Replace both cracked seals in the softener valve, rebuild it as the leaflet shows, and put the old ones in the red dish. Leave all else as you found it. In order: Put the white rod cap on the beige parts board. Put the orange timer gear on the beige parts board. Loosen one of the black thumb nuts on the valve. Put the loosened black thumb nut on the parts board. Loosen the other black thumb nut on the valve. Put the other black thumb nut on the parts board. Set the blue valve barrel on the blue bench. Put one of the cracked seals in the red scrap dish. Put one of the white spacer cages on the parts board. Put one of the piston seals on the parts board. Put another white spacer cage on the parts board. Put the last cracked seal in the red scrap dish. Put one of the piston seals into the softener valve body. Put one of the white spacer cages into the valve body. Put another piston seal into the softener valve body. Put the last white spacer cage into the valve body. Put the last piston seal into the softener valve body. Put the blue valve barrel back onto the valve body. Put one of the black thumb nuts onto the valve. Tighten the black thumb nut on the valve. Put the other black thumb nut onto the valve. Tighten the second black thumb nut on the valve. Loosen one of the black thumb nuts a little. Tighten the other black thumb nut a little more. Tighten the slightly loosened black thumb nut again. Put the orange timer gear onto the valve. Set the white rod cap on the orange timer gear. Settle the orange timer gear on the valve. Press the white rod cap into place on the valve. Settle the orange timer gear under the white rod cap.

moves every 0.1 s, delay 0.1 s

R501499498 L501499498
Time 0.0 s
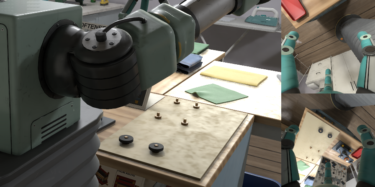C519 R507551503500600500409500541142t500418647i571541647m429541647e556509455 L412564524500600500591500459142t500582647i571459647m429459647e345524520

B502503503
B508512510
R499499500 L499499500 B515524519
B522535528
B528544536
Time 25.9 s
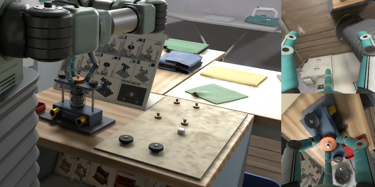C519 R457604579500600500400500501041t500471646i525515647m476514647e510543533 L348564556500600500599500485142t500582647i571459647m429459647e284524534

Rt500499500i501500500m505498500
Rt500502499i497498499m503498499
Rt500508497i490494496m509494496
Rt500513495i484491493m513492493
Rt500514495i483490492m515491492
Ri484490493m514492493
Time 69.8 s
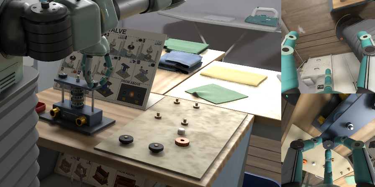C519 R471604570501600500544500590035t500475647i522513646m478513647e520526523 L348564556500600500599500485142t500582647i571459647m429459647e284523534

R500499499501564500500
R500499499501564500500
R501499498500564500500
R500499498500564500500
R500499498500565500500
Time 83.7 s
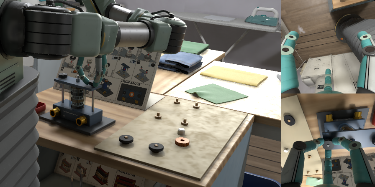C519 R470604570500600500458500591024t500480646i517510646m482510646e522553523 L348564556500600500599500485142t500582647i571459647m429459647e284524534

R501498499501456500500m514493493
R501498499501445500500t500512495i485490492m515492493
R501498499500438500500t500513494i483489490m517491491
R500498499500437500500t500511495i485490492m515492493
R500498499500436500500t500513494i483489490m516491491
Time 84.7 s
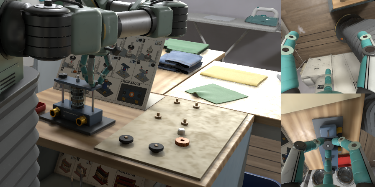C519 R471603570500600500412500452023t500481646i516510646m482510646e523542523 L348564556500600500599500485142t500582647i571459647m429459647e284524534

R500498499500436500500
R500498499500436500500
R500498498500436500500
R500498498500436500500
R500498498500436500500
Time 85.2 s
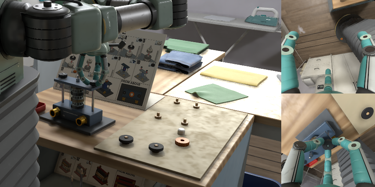C519 R471603571500600500503500400023t500480646i516510646m482510646e522535523 L348564556500600500599500485142t500582647i571459647m429459647e284524534

R500498498500436500500i482487489m520490489
R500497499500436500500
R501498499500436500500
R501498499500436500500
R501498498500436500500
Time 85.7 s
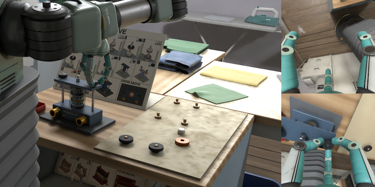C519 R470603571500600500586500448023t500480646i517509646m483510646e521531523 L348564556500600500599500485142t500582647i571459647m429459647e284524534

R501498498500436500500
R501497499500436500500
R501497499500436500500
R501497499500436500500t500516492i481489489
R501497499500436500500
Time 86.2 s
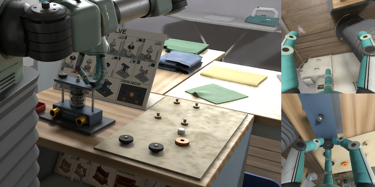C519 R470603571500600500590500544023t500480646i517508646m483510646e520527523 L348564556500600500599500485142t500582647i571459647m429459647e284524534

R501497498500436500500
R501497498500436500500m518488489
R502497498500438500500
R501497498500447500500
R501497498500460500500
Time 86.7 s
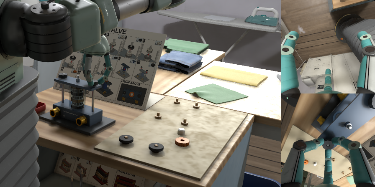C519 R470603570500600500513500599023t500480646i517509647m483510646e519524523 L348564556500600500599500485142t500582647i571459647m429459647e284524534

R501497498500476500500
hold
hold
hold
hold
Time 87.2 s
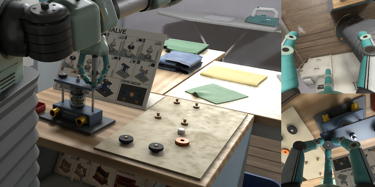C519 R470603570500600500484500599023t500480646i517509647m483510646e519523523 L348564556500600500599500485142t500582647i571459647m429459647e284524534

R501499498500500500500
hold
hold
hold
R501499498500500500500
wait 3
Rt500511495i486492493m513491493
Rt500503498i496498498m504497498
Rt500499500i501500500m499500500
Rt500498500i502501500m498501500
Rt500497500i502501500m497501500
R500499499t500497500i502501500m497501500
R500499499i502501500m498501500
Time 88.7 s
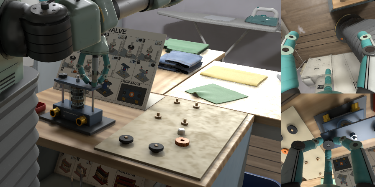C519 R471603570500600500484500599032t500476646i520511647m479512646e519523523 L348564556500600500599500485142t500582647i571459647m429459647e284524534

hold
R500499499500504500500t500499500i502501500
R500498499500516500500t500499500
R501498499501530500500
R501498498501545500500t500499500m499500500
R500498498500556500500
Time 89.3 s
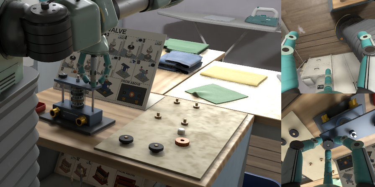C519 R471603570500600500507500600035t500475646i522512647m478513646e519524523 L348564556500600500599500485142t500582647i571459647m429459647e284524534

R500498498500562500500
R500499499500564500500
R500499499500564500500
R500499499500564500500
R500499499500564500500
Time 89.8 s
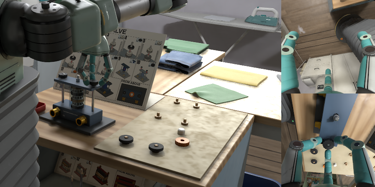C519 R470603570500600500586500551036t500474646i523512647m478512646e520527523 L348564556500600500599500485142t500582647i571459647m429459647e284524534

R500499499500564500500
R500499499500564500500
R500499499501564500500
R500500498500564499500
R500499499500564499500
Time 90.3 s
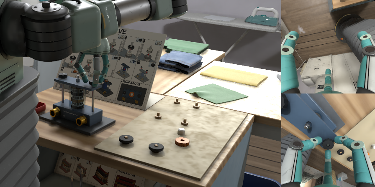C519 R470603570500600500590500456036t500474646i523512647m478513646e521532523 L348564556500600500599500485142t500582647i571459647m429459647e284524534

R500499499500564500500
R501499499501564500500
R501499498501563500500
R501499498500563500500
R500499498500564500500
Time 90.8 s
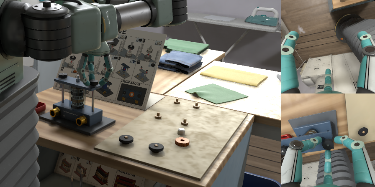C519 R471603570500600500512500401036t500474646i523512647m478513646e522537523 L348564556500600500599500485142t500582647i571459647m429459647e284524534

R500499499500564500500
R500499499500564500500
R500499499500564500500
R500499499500564500500
R500499499500564500500
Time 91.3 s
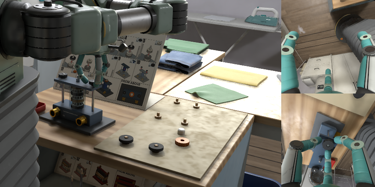C519 R471603570500600500423500436036t500474646i523512647m478512646e523542523 L348564556500600500599500485142t500582647i571459647m429459647e284524534

R500499499500564500500
R501499499500564500500
R500499499500564500500
R500499498500564500500
R499499498500564500500
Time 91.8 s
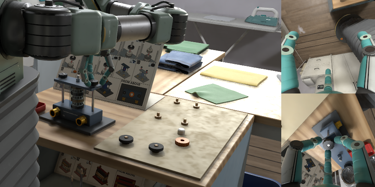C519 R471603571500600500405500530036t500474646i523512647m477512646e522549523 L348564556500600500599500485142t500582647i571459647m429459647e284524534

R500499498500561499500
R500499499500551499500
R501499499500538500500
R500499499501522500500
hold
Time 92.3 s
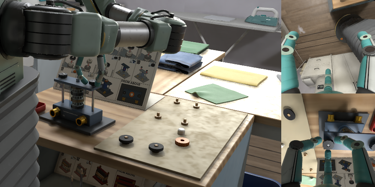C519 R471603570500600500456501590036t500474646i523512647m478512646e522554523 L348564556500600500599500485142t500582647i571459647m429459647e284524534

hold
R500498499500500500500
hold
Rt500504500i494497499m504498500
R501499498
Rt500504500
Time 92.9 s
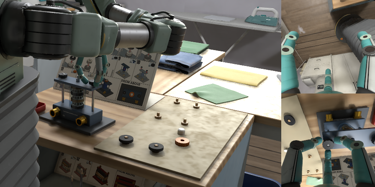C519 R471603570500600500460500592029t500477646i519511647m480511646e522554523 L348564556500600500599500485142t500582647i571459647m429459647e284524534

Rt500504500i500501500m504498500
Rt500504500m504498500
Rt500499500i498499499m501500500
R500499499t500505498i490494496m507496497
Rt500509495i485491492m512493493
R500499499500497500500t500511495i484491492m514492492
R500499499500485500500
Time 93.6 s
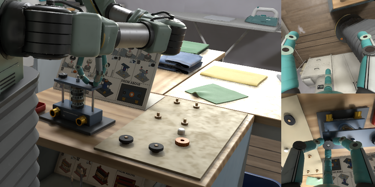C519 R471603570500600500459500591024t500481646i518511646m483509646e522554523 L348564556500600500599500485142t500582647i571459647m429459647e284524534

R500498499500471500500
R500498499500455500500i486491493m513494494
R500498499500444500500
R500498499500438500500
R500498499500437500500
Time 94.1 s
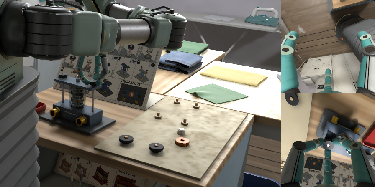C519 R471603571501600500411501545024t500481646i518511646m483509646e522549523 L348564556500600500599500485142t500582647i571459647m429459647e284524534

R500498499500436500500t500511495i485489492m516494492
R501498499500436500500t500513494i483488491m518493491
R501498499500436500500t500514493i481487489m520491489
R500498498500436500500
R500498498500436500500
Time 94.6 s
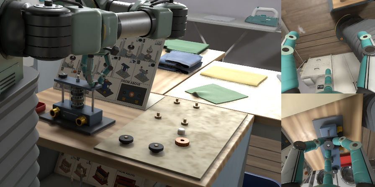C519 R470603571500600500414500450023t500481645i518511646m483509646e523543523 L348564556500600500599500485142t500582647i571459647m429459647e284524534

R500498498500436500500
R501498498500436500500
R501497498500436500500
R501497498500436500500
R501497499500436500500
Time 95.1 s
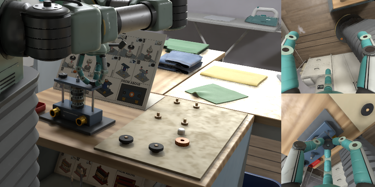C519 R470603571500600500496500400023t500481645i517510646m483509646e522537523 L348564556500600500599500485142t500582647i571459647m429459647e284524534

R501497499500436500500m520492489
R501498499500437500500
R501498498500437500500
R501498498500436500500
R501497499500436500500
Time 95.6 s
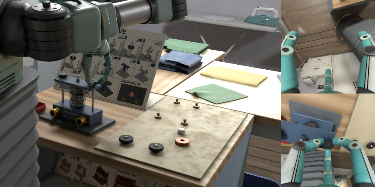C519 R470603570500600500581500442023t500480646i517510646m483509646e521532523 L348564556500600500599500485142t500582647i571459647m429459647e284524534

R501497499500436500500m520493490
R501497499500436500500
R501497499500436500500
R501497499500436500500
R501497499500436500500
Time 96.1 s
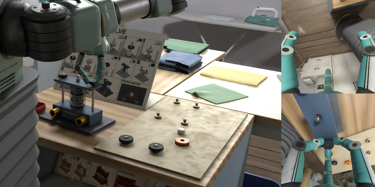C519 R470603570500600500593500536023t500480646i518510646m483509646e520528523 L348564556500600500599500485142t500582647i571459647m429459647e284524534

R501497499500436500500
R500497499500436500500
R500497499500436500500
R500497499500438500500
R500497499500448500500
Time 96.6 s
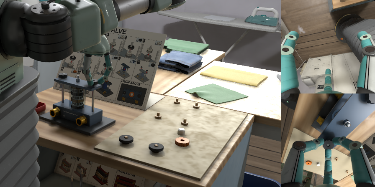C519 R471603570500600500521500598023t500481646i518510646m484510646e519524523 L348564556500600500599500485142t500582647i571459647m429459647e284524534

R500497499500461500500
R500497498500478500500
R500498498m517492490
Rt500510496i485491493m511495495
hold
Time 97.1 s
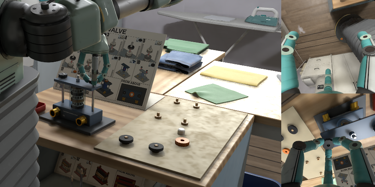C519 R471602570500600500485500599023t500480646i519510647m485510645e519523523 L348564556500600500599500485142t500582647i571459647m429459647e284524534

R500499499500500500500i485491492
Rm511494495
hold
hold
hold
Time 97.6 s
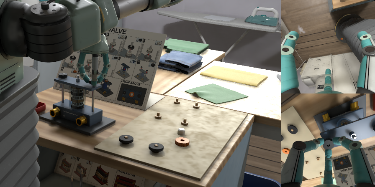C519 R471602570500600500485500599024t500480646i519510647m484510646e519523523 L348564556500600500599500485142t500582647i571459647m429459647e284524534

R500498498
R500497498
R500495498
R500494499
R500494499
R500494499
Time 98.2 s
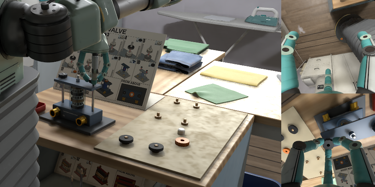C519 R471601570500600500485500599024t500480646i519510647m484510646e519522523 L348564556500600500599500485142t500582647i571459647m429459647e284524534

R500493499i484492492m511493495
R500493499
R500493499
R500493499
R500493499
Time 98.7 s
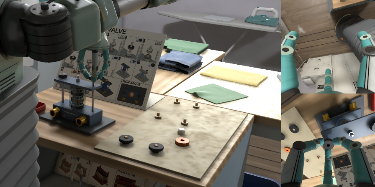C519 R470599570500600500485500599024t500480646i518511646m483509646e519521522 L348564556500600500599500485142t500582647i571459647m429459647e284524534

R500494498
R500493498
R500493497
R501494498
hold
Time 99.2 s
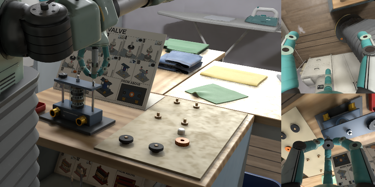C519 R470596570500600500485500599024t500480646i518511646m483509646e519519522 L348564556500600500599500485142t500582647i571459647m429459647e284524534

Ri486490492m513494494
hold
hold
R507498498500509500500
R515498497500519500500
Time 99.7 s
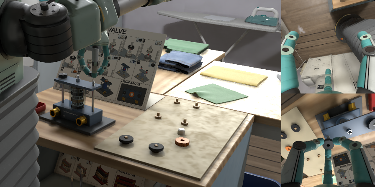C519 R471596570500600500485500599024t500480646i518510646m483510646e519519522 L348564556500600500599500485142t500582647i571459647m429459647e284524534

R527496495500531500500
R534496493500539500500
R538496493500545500500
R538499494500546500500
R538502494501546500500t500511495i483489491m514493493
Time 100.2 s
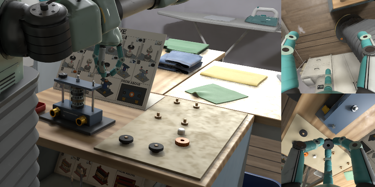C519 R484595569500600500538500592024t500480646i518510646m483510646e527521514 L348564556500600500599500485142t500582647i571459647m429459647e284524534

R537506494500546500500t500513494i482488489m516492491
R535509495500546499500t500515493i480487488m518491490
R533513496500546499500m517491490
R531516496500546499500e508512491
R531520497501546500500m516491491
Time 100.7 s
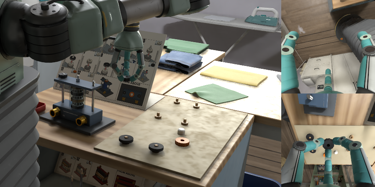C519 R500599568500600500590500544023t500480646i518510646m484509646e533526507 L348564556500600500599500485142t500582647i571459647m429459647e284524534

R530523498501546500500
R530525499501546500500
R529527498500547500500
R528527498500546500500
R528528498500546499500
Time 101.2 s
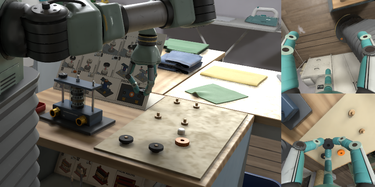C519 R513610568500600500596500473023t500480646i518510646m484509646e537535504 L349564556500600500599500485142t500582647i571459647m429459647e284524534

R528529499501546499500
R525531499501545499500
R521533498501543500500
R513534498500537500500
R507533498500531500500
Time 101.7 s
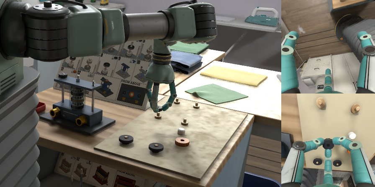C519 R525625569500600500556500417023t500480646i518510646m484509646e538545503 L349564556500600500599500485142t500582647i571459647m429459647e284524534

R501527499500523499500
R500520499501517499500t500512495i482489490m512492494
R499510499t500510496i485491492m509494496
R499504498501504500500
hold
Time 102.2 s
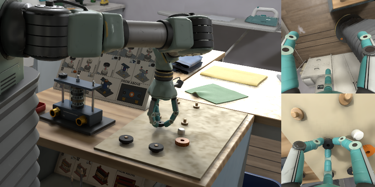C519 R526635569501600500529500404024t500480646i518510646m483509646e537550504 L349564556500600500599500485142t500582647i571459647m429459647e284524534

Rm511495495
hold
hold
hold
hold
R499498499
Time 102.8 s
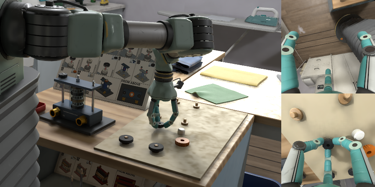C519 R526636569500600500529500404024t500480646i518510646m483509646e537550504 L349564556500600500599500485142t500582647i571459647m429459647e284524534

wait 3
R499499499
R499500499
R498501499
R499502499
R499502499t500511495i486490492
R500502499
R499501500
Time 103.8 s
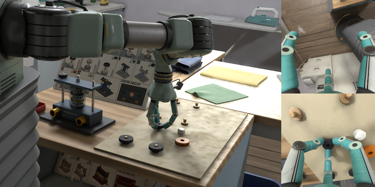C519 R526637569500600500529500404024t500480646i518510646m483509646e537551504 L349564556500600500599500485142t500582647i571459647m429459647e284524534

R499501500
R499502499
R500498499t500512495i484488491m512492494
R500498499t500512494i483488490m513492493
hold
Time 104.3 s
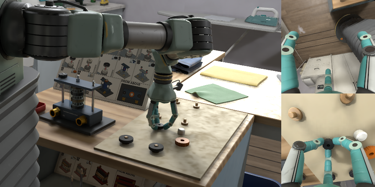C519 R526637569500600500529500404024t500480646i518510646m484509646e537551504 L348564556500600500599500485142t500582647i571459647m429459647e284524534

Rt500513494
hold
hold
Rt500509496i488491493m509495495
Rt500503499i496497498m503498499
Rt500499500i501500500m499500500
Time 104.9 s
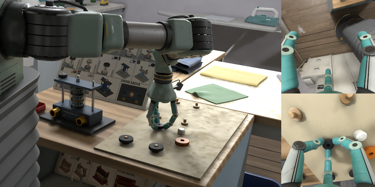C519 R526637569500600500529500404024t500480646i518510646m483509646e537551504 L349564556500600500599500485142t500582647i571459647m429459647e284524534

Rt500498500i502501500m498501500
Rt500497500i502502500m497502500
Rt500496500i503502500m496503500
Rt500495500i504502500m495503500
hold
hold
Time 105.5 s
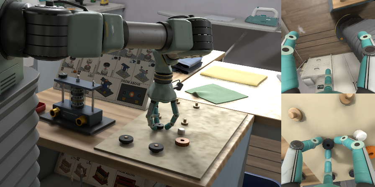C519 R526637569500600500529500404036t500474646i523513646m478513646e537551504 L349564556500600500599500485142t500582647i571459647m429459647e284524534

hold
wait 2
R499489499
R498478499500501500500
R493466500500507500500
R487460501500514500500
